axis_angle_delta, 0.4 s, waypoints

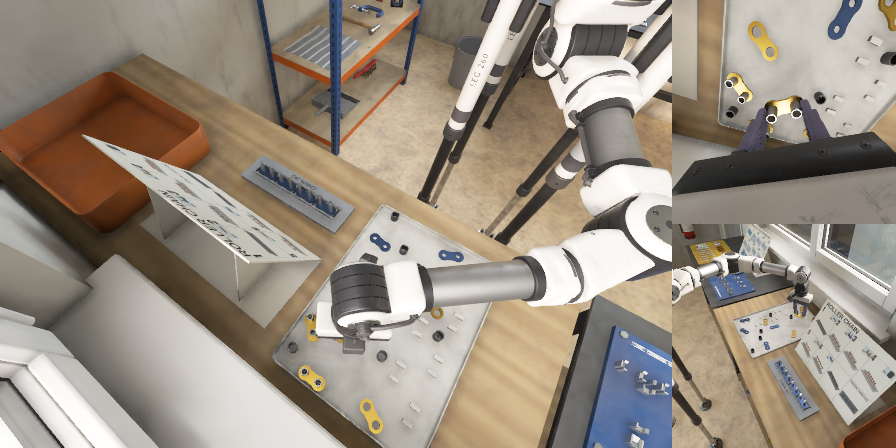R 815 -69 889, 0 0 -100, -55 84 0, 45. Base. Camera 928 -23 1473, -42 -30 -86, -58 81 0

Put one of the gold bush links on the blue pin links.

position: -13.2 -7.9 0.9; rotation: -0.11 0.25 -0.96 10.7; gripper: 3.5
base: 0.0 0.0 0.0
